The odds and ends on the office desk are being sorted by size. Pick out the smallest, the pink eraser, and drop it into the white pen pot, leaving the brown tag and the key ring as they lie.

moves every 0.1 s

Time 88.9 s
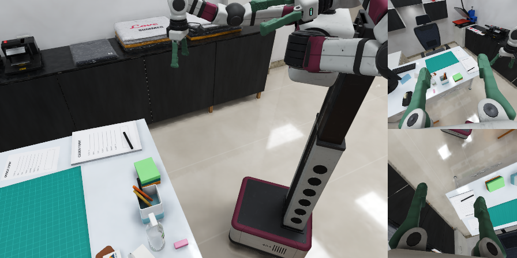C541 R489626496500600499467500406100e543589519 L541558417404529500495485599100e597556359

L500500500500500500460
L498502501498501498460
L495504502495502495460
L492507503492504492500
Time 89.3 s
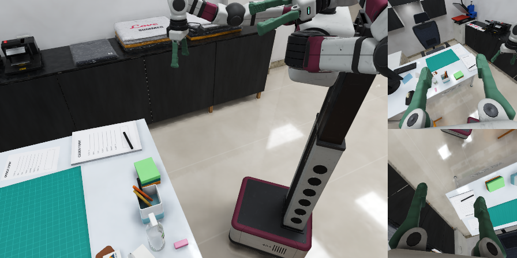C541 R490626496500600499467500406100e543588519 L539560418407536501498492600086e593554360

L489511504490505489460
L487513504489506488460
L488513504489506488500
L488513504489507488500
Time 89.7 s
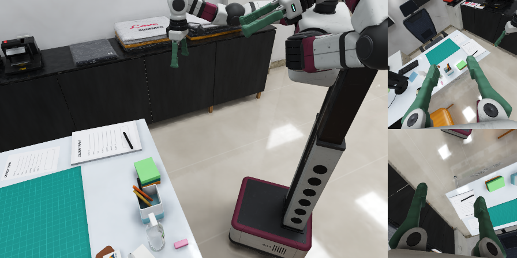C541 R489626496500600499467500406100e543589519 L534565419414551502506507600055e587550360

L488514503489508488500
L488515502490508488500
L487515502490508488500
L486516502490509489500
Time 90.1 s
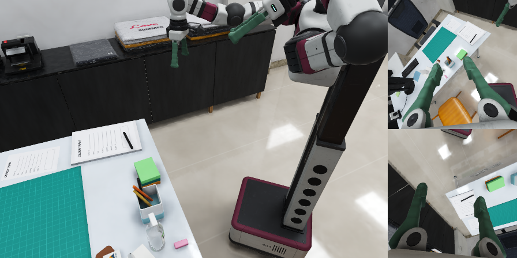C541 R489626496500600499467500406100e543589519 L528572420425567502521520596046e576549361

L486517501491509489500
L486517500491510489500
L486518499491510489500
L485520498491511489500
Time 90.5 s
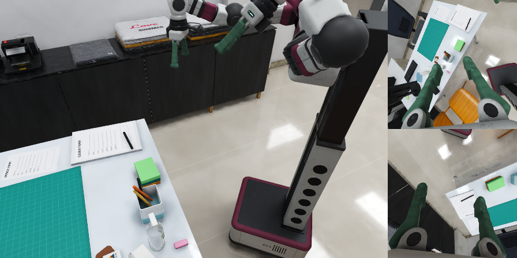C541 R489626496500600499467500406100e543589519 L522580420439579503540528587046e567550362

L485522497491512490500
L484523496491512491500
L484523494492512491500
L484524493492513492500
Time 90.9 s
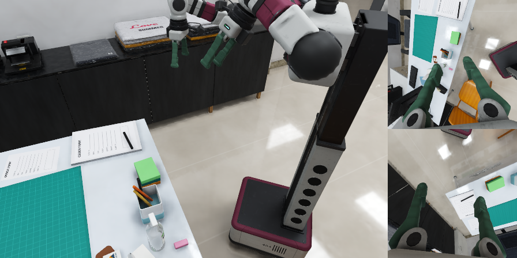C541 R489626496500600499467499406100e543589519 L513592418453588503563531571046e555560361

L483526492492514493500e484519498
L482527490491514494500e500504499
L483528488491514495500e506495499
L485528487492515495500e504496500
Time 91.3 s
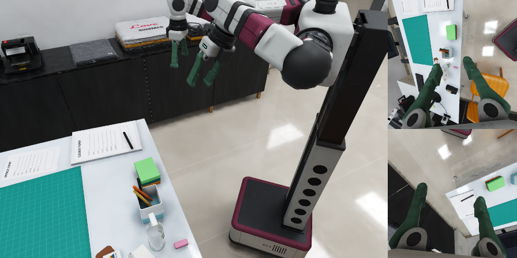C541 R489626496500600499467500406100e543588519 L506603413461592500578533554046e555561361

L485529486492515496500e499505499
L484530484492515497500e495517496
L484531483492516497500e491529495
L485532482492516497500
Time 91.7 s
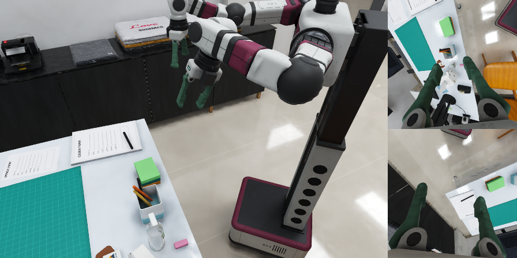C541 R489626496500600499467499406100e543589519 L499617406466594498590533530046e553568359

L486533480492515497500
L489533479492516498500
L490533479493516498500
L491533478493516498500
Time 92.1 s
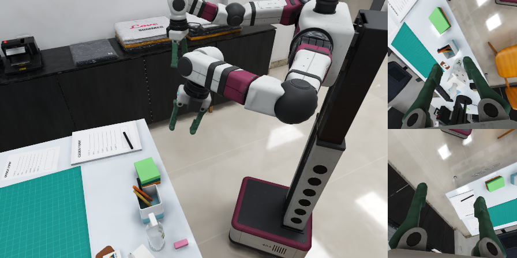C541 R489626496500600499467499406100e543588519 L494633397470595495595531503046e553578357

L492534477492516498500
L493535476492516499500
L494536476493516499500
L497536475493516498500
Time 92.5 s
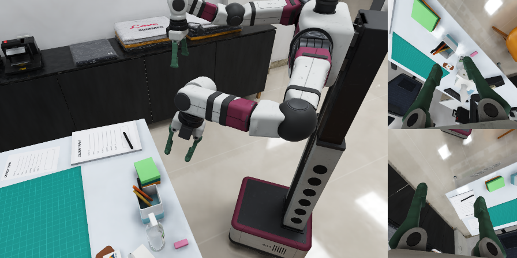C541 R489626496500600499467500406100e543589519 L491649386471595492593527476046e555589356

L499536474493517498500
L500536474493517499500
L501537474493516499500
L503537475493516498500
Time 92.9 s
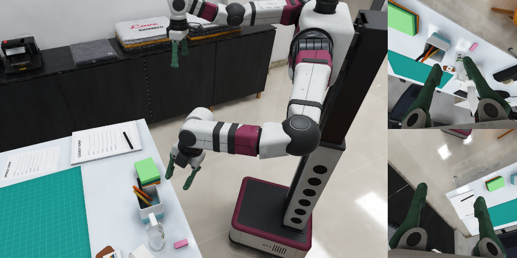C541 R489626496500600499467500406100e543588519 L491668373471595489583519448046e561602355

L504537475493516498500
L504536475492516498500
L505537475492516498500
L507536476492516499500
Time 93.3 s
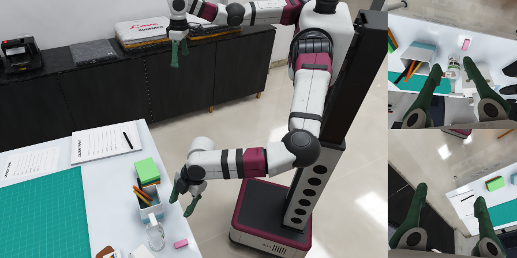C541 R489626496500600499467500406100e543588519 L493683363471595486570511430046e564610357

L507535478492516499500
L506533479491516498500
L506532480491515498500
L502531483493512499500
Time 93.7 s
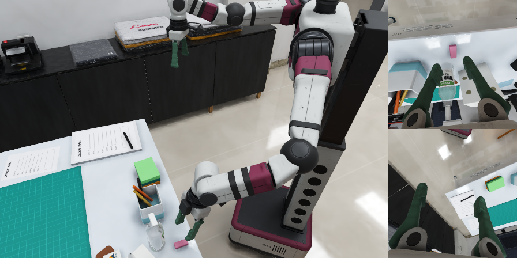C541 R489626496500600499467500406100e543588519 L496698353470594481552500414046e567620360

L496530487495508500500
L493525493497505501500
L493519498
L494511500499500501500
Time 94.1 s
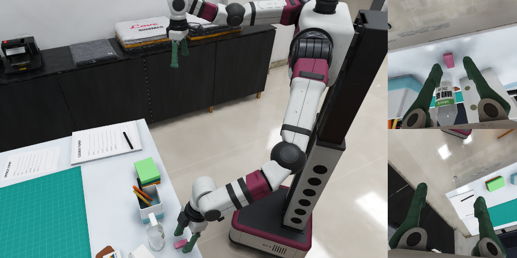C541 R489626496500600499467500406100e543589519 L494708350468593480546497411046e564628366

hold
hold
L500499500
hold
L498503500
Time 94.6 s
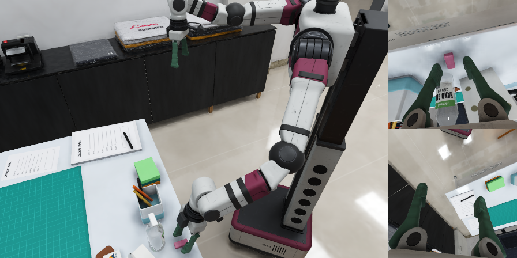C541 R489626496500600499467500406100e543588519 L493709350468593479546496411046e563629367

L495507499501499501487
L494509499
L495508500
L497505500
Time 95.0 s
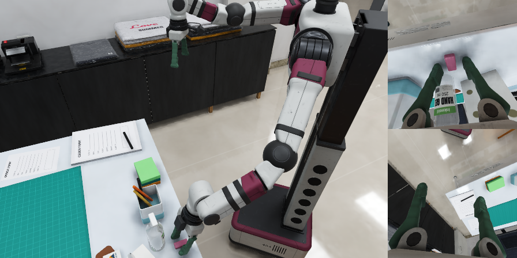C541 R489626496500600499467500406100e543588519 L491712350467593481547498412040e560631370

hold
hold
L500503498500499500466
hold
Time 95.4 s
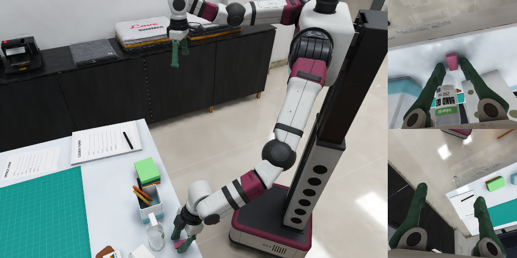C541 R490626497500600499467499406100e543588519 L490712351467592481547499412031e559631371

hold
hold
hold
hold
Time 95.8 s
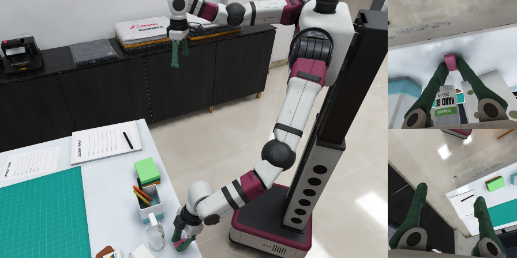C541 R490626496500600499467499406100e543588519 L490712350467592480548498412019e559631371

hold
L501496499500500499500
L501488499501501499500
L499479501502502500500
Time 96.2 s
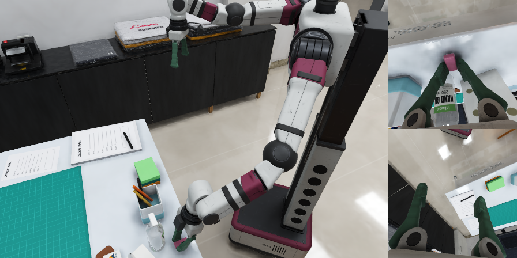C541 R489626496501600499467500406100e543588519 L490709350468593481547499412019e561628367

L500473504503502499500
L500472508504502499500
L499476511504503499500
R500500500 L499484509503502499500
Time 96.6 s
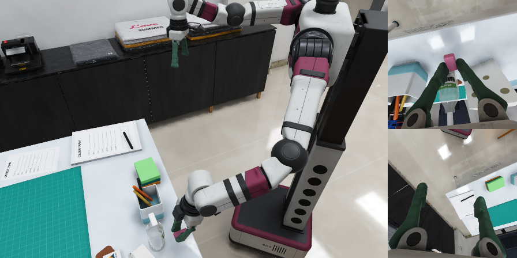C541 R490626496500600499467500406100e543589519 L490699353468594486544502410019e563623363

L499494504502501499500
hold
L500500500
hold
